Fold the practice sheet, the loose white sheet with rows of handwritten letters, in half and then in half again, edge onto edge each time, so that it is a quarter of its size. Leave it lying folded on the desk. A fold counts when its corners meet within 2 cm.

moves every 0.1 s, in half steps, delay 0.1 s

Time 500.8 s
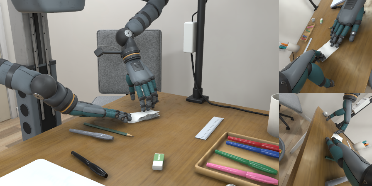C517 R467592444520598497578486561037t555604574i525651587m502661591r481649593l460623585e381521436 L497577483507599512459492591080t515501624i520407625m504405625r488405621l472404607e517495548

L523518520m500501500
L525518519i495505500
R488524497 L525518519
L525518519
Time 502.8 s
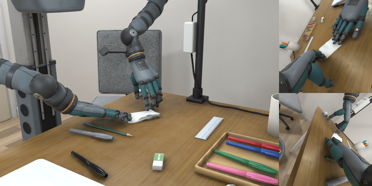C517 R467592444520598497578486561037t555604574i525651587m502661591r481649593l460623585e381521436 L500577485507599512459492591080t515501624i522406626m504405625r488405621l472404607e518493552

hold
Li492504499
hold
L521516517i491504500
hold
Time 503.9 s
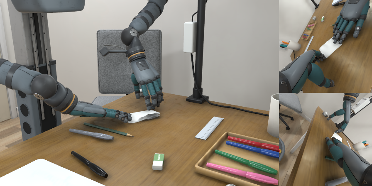C517 R467592444520598497578486561037t555604574i525651587m502661591r481649593l460623585e381521436 L501577486507599514458491590081t515501624i518406625m504405625r488405621l472404607e518493551

L496488500i500502500
L497482499i503499500
R486522498 L498480501i505497500
L500480504i505496500
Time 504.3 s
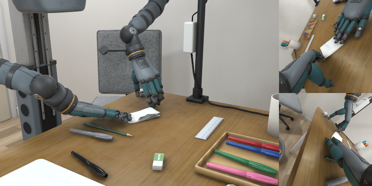C517 R467592444520598498578485561037t555604574i525651587m502661591r481649593l460623585e381521436 L501575486507598516456489589079t515501624i516409625m504405625r488405621l472404607e518493550

L503480507i504497500
L503480507i503498500
L503484505i501499500
L499490503i499500500
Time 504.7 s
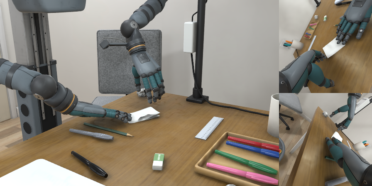C517 R467592444520598497578486561037t555604574i525651587m502661591r481649593l460623585e381521436 L502570487507598516456488589081t515501624i522405625m504405625r488405621l472404607e519490552

hold
Li499501500
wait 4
L499502498
hold
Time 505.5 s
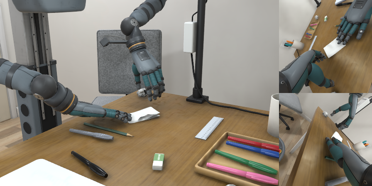C517 R467592444520598497578486561037t555604574i525651587m502661591r481649593l460623585e381521436 L502569487507598517456488589081t515501624i521406625m504405625r488405621l472404607e519489553

hold
hold
R495492503
R501464506
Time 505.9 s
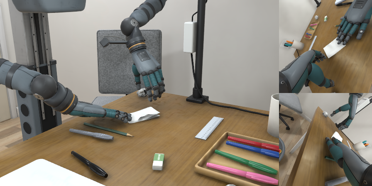C517 R467592444520598497578486561037t555604574i525650588m502661592r481648593l460623585e381521436 L502569487507598517456488589081t515501624i521406625m504405625r488405621l472404607e519489552

R503464507
R502474504
R498480501
R498500501500500500500
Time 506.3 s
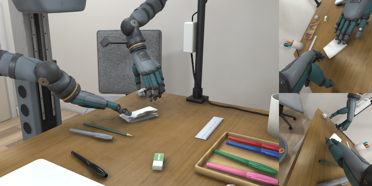C517 R467586445515599495578491562030t555604574i527644597m504654601r482645598l460623585e380519434 L502569487507598517456488589081t515501624i521406625m504405625r488405621l472404607e519489553

hold
hold
hold
hold
R499490503
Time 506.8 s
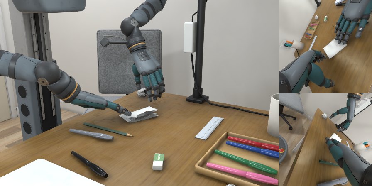C517 R467586445515599495578491562030t555604574i527644597m504654602r482645598l460623585e380519434 L502569487507598517456488589081t515501624i521406625m504405625r488405621l472404607e519489553

R496480502501500497500
R493478499503500496500
R492482497504500498500
R492488497504498498500
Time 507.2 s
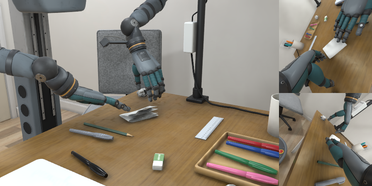C517 R466582445516599496578489562030t555604574i527644597m504654602r482645598l460623585e378518433 L502569487507598517456488589081t515501624i521406625m504405625r488405621l472404607e519489553

R489496494504498498500
R483500492504500498500
R481502493504500498500
R479504492504500498500
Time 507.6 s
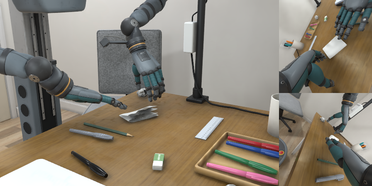C517 R464581444518598499577487562030t555604574i527644597m504654602r482645598l460623585e376516432 L502569487507598517456488589081t515501624i521406625m504405625r488405621l472404607e519489553

R481504491503500496500
R489504496
R496502500500500500500
hold
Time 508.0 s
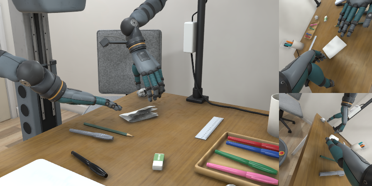C517 R461582442520598501577484562030t555604574i527644597m504654602r482645598l460623585e374514431 L502569487507598517456488589081t515501624i521406625m504405625r488405621l472404607e519489553

hold
hold
hold
R498500501
R496500502
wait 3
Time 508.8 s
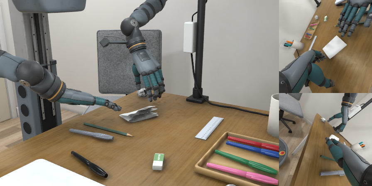C517 R460582442519598501577484562030t555604574i527644597m504654602r482645598l460623585e373514431 L502569487507598517456488589081t515501624i521406625m504405625r488405621l472404607e519489552

R496500500 L500498496498500501500t500495500i500506500m500506500r500507500l500505502
R492500497 L501496488t500489500i500512500m500511500r500512500l500510503
R490498498 L501496484496500502500t500489500i500512500m500512500r500513500l500511502
R489498496 L500496482497498504500t500490500i500505500m500505500r500506500l500506501
R489498496 L499496483497498504500t500497500i500504500m500505500r500504500l500504500
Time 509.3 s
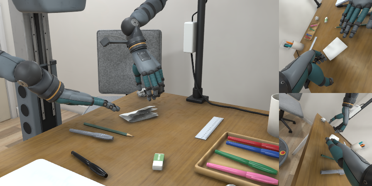C517 R459582442519598501577484562030t555604574i527644597m504654602r482645598l460623585e372513431 L502569484506599515456489589062t515492625i521416625m504415625r488416621l473414610e519489551

R488498497 L499498483496500502500t500497500
R488498497 L499500483495500503500m500501500
R487498495 L499500483495498503500t501488499i500507500m500503500
R487496495 L500498482495498503500t500499500i500501500m500501500
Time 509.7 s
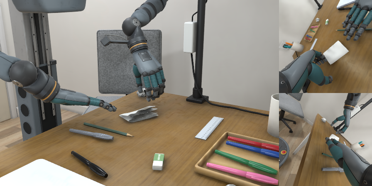C517 R456581441519598501577484562030t555604574i527644597m504654602r482645598l460623585e371511431 L502569480504599513455490589053t515487625i521420625m504419625r488419621l473418610e519490549

R486496498 L500498480493500503500i500499500
R486496498 L498500481491500504500
R485498496 L498502481490500502500
R485498496 L500504480490500502500
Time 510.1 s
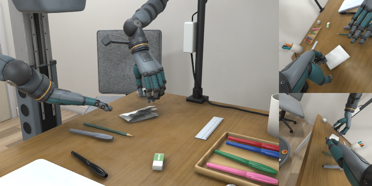C517 R454581439519598501577484562030t555604574i527644597m504654602r482645598l460623585e369509430 L502568475501600508455494589050t515486625i521421625m504420625r488419621l473418610e519491548

R487498495 L500508480490500502500
R485498496 L499512485492500502500
R485498496 L501514488
R488498497 L503516492
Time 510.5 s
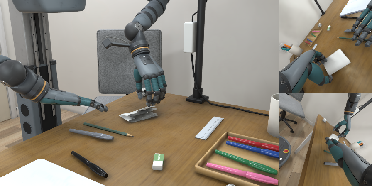C517 R451580438519598501577484562030t555604574i527644597m504654602r482645598l460623585e367507430 L502570471499600502455498589051t515486625i521420625m504420625r488419621l473418610e518494547

R489498496 L502518495
R489498496 L504516498
R488498497 L504514498e498504490
R488498497 L499516498
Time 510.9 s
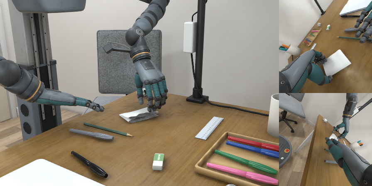C517 R448580437519598501577484562030t555604574i527644597m504654602r482645598l460623585e365505430 L503574469499600501455499589051t515486625i521420625m504420625r488419621l473418610e517496546

R490500498 L500514500
L499508503
hold
R499498503
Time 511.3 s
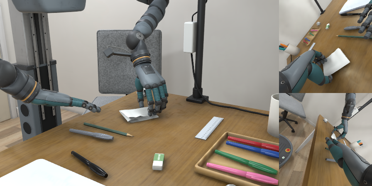C517 R446580436519598501577484562030t555604574i527644597m504654602r482645598l460623585e364504430 L503577468499600501455499589051t515486625i521420625m504420625r488419621l473418610e516497544

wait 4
L502498504
hold
hold
L499500503
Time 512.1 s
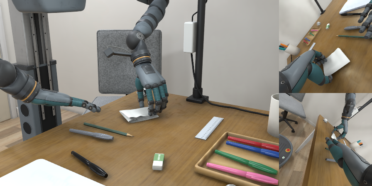C517 R446580436519598501577484562030t555604574i527644597m504654602r482645598l460623585e364504430 L503577468499600501455499589051t515486625i521420625m504420625r488419621l473418610e516497545

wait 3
L499500503
L499502503
hold
L499502503
hold
L499502503
